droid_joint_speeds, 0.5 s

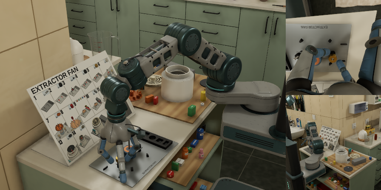R joints -28 -40 45 72 0 62 27, 388 524 46, 0 -1 -100, 76 65 0, 33, tips 0 -26 157, 124 0 138, 0 27 158, -124 0 138. Torso joints 520. Base. Camera -175 1287 797, 46 -75 -47, -86 -51 -1

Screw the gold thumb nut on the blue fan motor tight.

[-0.01, 0.02, 0.01, -0.02, -0.02, 0.02, -0.04, 0.88, 0.000, 0.019, 0.000, 0.003, 0.000, -0.005, 0.000, -0.011, 0.001, -0.006, 0.000, -0.006, 0.000, 0.000, 0.000, 0.000]
